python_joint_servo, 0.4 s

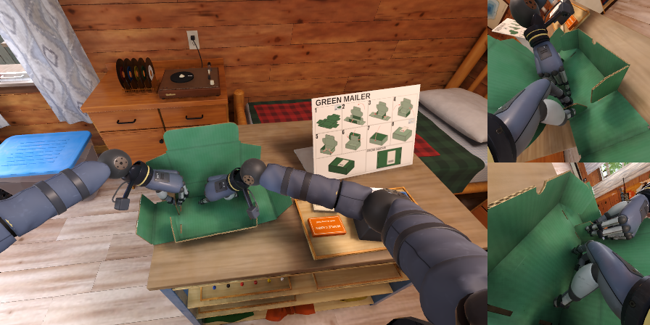R joints 50 28 -71 86 63 -44 -46, 560 -27 11, 39 -2 -92, 3 100 -1, 73, tips 12 -12 122, 15 108 123, 6 44 74, -10 41 66, -21 39 59. L joints 65 37 -82 80 101 -54 -60, 551 102 54, 9 0 -100, 1 100 0, 0, tips 15 -40 124, 21 -52 126, 8 -52 124, -10 -43 56, -22 -42 51. Torso joints 759. Base. Head -12 46. Camera 121 -18 632, 68 -15 -72, -22 -98 0
right.servo_j([0.867, 0.492, -1.235, 1.504, 1.092, -0.771, -0.808])
right.gripper.move(0.073)
right.move_thumb(0.012, -0.012, 0.122)
right.move_index(0.015, 0.108, 0.123)
right.move_middle(0.006, 0.044, 0.074)
right.move_ring(-0.010, 0.041, 0.066)
right.move_little(-0.021, 0.039, 0.059)
left.servo_j([1.140, 0.638, -1.430, 1.401, 1.761, -0.934, -1.050])
left.gripper.move(0.000)
left.move_thumb(0.015, -0.040, 0.124)
left.move_index(0.021, -0.052, 0.126)
left.move_middle(0.008, -0.052, 0.124)
left.move_ring(-0.010, -0.043, 0.056)
left.move_little(-0.022, -0.042, 0.051)
torso.move(0.759)
base.move(0.000, 0.000, 0.000)
head.move(-0.218, 0.803)

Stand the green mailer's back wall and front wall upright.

right.servo_j([0.857, 0.472, -1.249, 1.443, 1.125, -0.761, -0.857])
right.gripper.move(0.069)
right.move_thumb(0.019, -0.009, 0.123)
right.move_index(0.021, 0.110, 0.122)
right.move_little(-0.021, 0.039, 0.060)
left.servo_j([1.121, 0.611, -1.428, 1.340, 1.773, -0.939, -1.090])
left.move_thumb(0.020, -0.071, 0.109)
left.move_index(0.019, -0.036, 0.118)
left.move_middle(0.004, -0.038, 0.117)
left.move_ring(-0.011, -0.042, 0.056)
torso.move(0.757)
